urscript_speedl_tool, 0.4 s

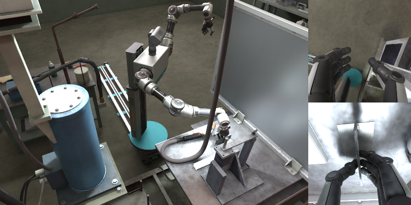R 544 1391 1196, 22 97 10, -43 0 90, 0, tips 0 -9 145, 23 6 146, 0 7 146, -23 7 146. L 518 926 2101, 24 94 23, 64 2 -76, 39, tips 0 29 145, 23 -28 147, 0 -27 146, -23 -28 147. Base. Camera 1528, 0 65 76, 100 0 0

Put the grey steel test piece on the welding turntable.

speedl(in_tool([0.001, -0.001, 0.004, -0.01, 0.00, -0.02]), a=5) # right
rq_move(249) # right
set_thumb([0.000, -0.072, 0.037]) # right
set_index([0.000, 0.052, 0.023]) # right
set_middle([0.000, 0.052, 0.022]) # right
set_ring([0.000, 0.050, 0.021]) # right
speedl(in_tool([0.000, 0.000, 0.000, 0.00, 0.00, 0.00]), a=5) # left
rq_move(175) # left
set_thumb([0.000, 0.000, 0.000]) # left
set_index([0.000, 0.000, 0.000]) # left
set_middle([0.000, 0.000, 0.000]) # left
set_ring([0.000, 0.000, 0.000]) # left
set_base([0.000, 0.000, 0.000])
